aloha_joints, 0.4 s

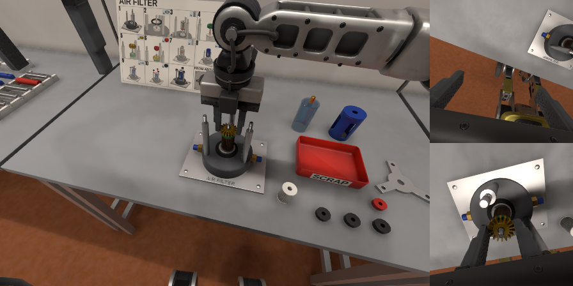R joints 94 15 -90 94 -87 91 -92, 416 0 128, 1 0 -100, -14 -99 0, 38. L joints -16 134 43 114 -44 89 -134, 331 229 314, 0 0 -100, 0 -100 0, 110. Torso joints 407. Base. Head 5 50. Camera 117 7 425, 64 6 -77, 9 -100 0
[-0.273, 2.333, 0.746, 1.990, -0.767, 1.551, -2.335, 1.00, 1.638, 0.261, -1.565, 1.648, -1.512, 1.586, -1.610, 0.34, 0.407, 0.000, 0.000, 0.000, 0.086, 0.873]

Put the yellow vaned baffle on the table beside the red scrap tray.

[-0.273, 2.333, 0.746, 1.990, -0.767, 1.551, -2.335, 1.00, 1.646, 0.258, -1.559, 1.642, -1.503, 1.594, -1.613, 0.28, 0.407, 0.000, 0.000, 0.000, 0.086, 0.871]
